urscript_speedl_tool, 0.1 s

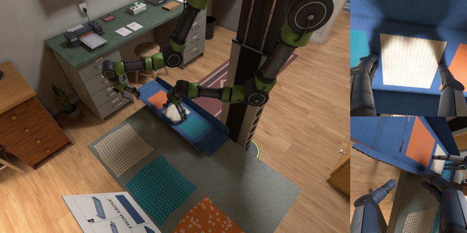R -305 888 905, 63 77 -10, 72 -63 -29, 52, tips 0 -35 145, 12 34 147, -12 34 147. L -59 934 819, 0 100 0, -68 0 73, 126, tips 0 74 146, 12 -73 146, -12 -73 146. Base. Camera 950, -5 77 64, 100 7 0

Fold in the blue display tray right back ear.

speedl(in_tool([0.037, -0.055, -0.033, 0.08, -0.44, 0.15]), a=5) # right
rq_move(150) # right
set_thumb([0.000, 0.000, 0.000]) # right
set_index([0.000, 0.000, 0.000]) # right
set_middle([0.000, 0.000, 0.000]) # right
speedl(in_tool([0.000, 0.000, 0.000, 0.00, 0.00, 0.00]), a=5) # left
rq_move(20) # left
set_thumb([0.000, 0.009, -0.005]) # left
set_index([0.000, 0.000, 0.000]) # left
set_middle([0.000, 0.000, 0.000]) # left
set_base([0.000, 0.000, 0.00])
